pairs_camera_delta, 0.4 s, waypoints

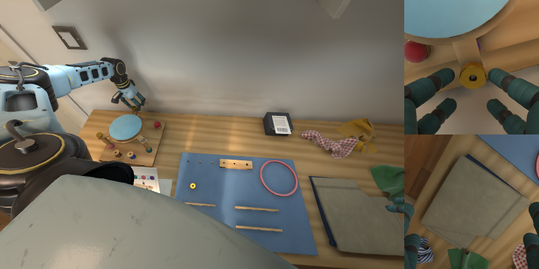R 542 230 369, 0 53 85, -52 -72 46, 112, tips 19 -66 131, 19 66 131, -19 66 131, -19 -66 131. L -336 -151 781, 3 48 88, -92 -33 21, 33, tips 19 24 131, 19 -25 131, -19 -24 131, -19 25 131. Base. Head 29 57. Camera 718, 0 -54 -84

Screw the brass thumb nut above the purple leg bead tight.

R: position x=+0 y=+0 z=+0 index index_x=+0 index_y=+0 index_z=+0 middle middle_x=+0 middle_y=+0 middle_z=+0 ring ring_x=+0 ring_y=+0 ring_z=+0 | L: position x=-12 y=+0 z=+0 rotation rx=-0.1 ry=-21.4 rz=-32.5 grip=+1 thumb thumb_x=+0 thumb_y=+0 thumb_z=+0 index index_x=+0 index_y=+0 index_z=+0 middle middle_x=+0 middle_y=+0 middle_z=+0 ring ring_x=+0 ring_y=+0 ring_z=+1 | head pan=+0.0 tilt=-0.1
